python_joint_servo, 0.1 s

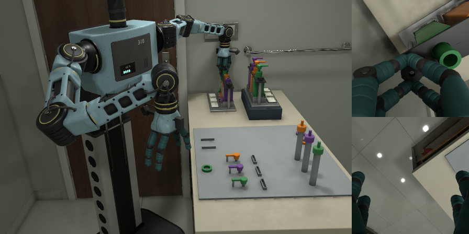R joints 55 45 -44 104 70 -114 -44, 471 -230 247, 0 0 -100, 0 100 0, 112, tips 19 -66 131, 19 66 131, -19 66 131, -19 -66 131. L joints 88 118 -108 49 104 -76 27, 40 779 158, -1 -1 -100, 12 -99 1, 0, tips 21 1 129, 19 -8 130, -19 -2 128, -19 5 129. Torso joints 787. Base. Camera 983 -803 720, -58 69 -43, 78 63 -4
right.servo_j([0.969, 0.782, -0.769, 1.822, 1.225, -1.987, -0.775])
right.gripper.move(0.112)
right.move_thumb(0.019, -0.066, 0.131)
right.move_index(0.019, 0.066, 0.131)
right.move_middle(-0.019, 0.066, 0.131)
right.move_ring(-0.019, -0.066, 0.131)
left.servo_j([1.541, 2.052, -1.894, 0.856, 1.812, -1.330, 0.467])
left.gripper.move(0.000)
left.move_thumb(0.021, 0.001, 0.129)
left.move_index(0.019, -0.008, 0.130)
left.move_middle(-0.019, -0.002, 0.128)
left.move_ring(-0.019, 0.005, 0.129)
torso.move(0.787)
base.move(0.000, 0.000, 0.000)

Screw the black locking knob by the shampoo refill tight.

right.servo_j([0.968, 0.783, -0.769, 1.821, 1.225, -1.986, -0.776])
left.servo_j([1.528, 2.070, -1.884, 0.891, 1.810, -1.317, 0.577])
left.move_thumb(0.020, -0.002, 0.125)
left.move_index(0.019, 0.008, 0.121)
left.move_middle(-0.019, 0.007, 0.121)
left.move_ring(-0.019, -0.006, 0.122)
